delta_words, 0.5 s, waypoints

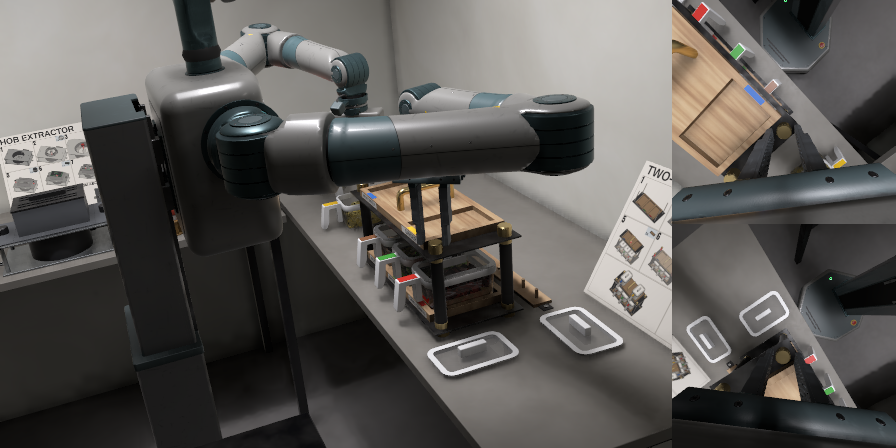R 113 604 1301, 0 100 -1, -93 0 38, 39. L -13 604 1680, 0 100 0, -96 0 29, 39. Base. Camera 820, -5 39 92, 99 12 0

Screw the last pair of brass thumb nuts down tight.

R near 1 ccw 73 L down 1 near 1 ccw 73 B500500500
